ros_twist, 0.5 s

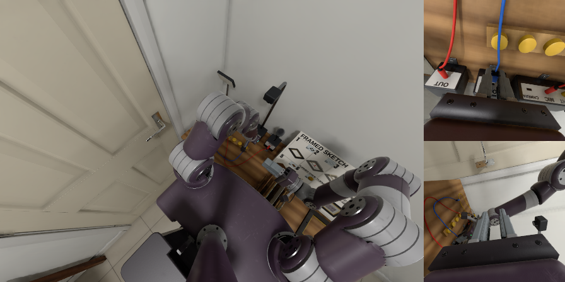R 314 10 270, 0 100 0, 0 0 100, 24. L 494 159 51, 43 -1 -90, 2 100 0, 16. Base. Camera -11 42 931, 33 30 -90, 67 -74 0

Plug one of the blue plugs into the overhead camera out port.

right_twist: {linear: {x: 0.000, y: 0.000, z: 0.000}, angular: {x: 0.00, y: 0.00, z: 0.00}}
right_gripper: {position: 0.024}
left_twist: {linear: {x: 0.010, y: 0.000, z: 0.000}, angular: {x: -0.01, y: 0.00, z: 0.00}}
left_gripper: {position: 0.000}
cmd_vel: {linear: {x: 0.000, y: 0.000}, angular: {z: 0.000}}
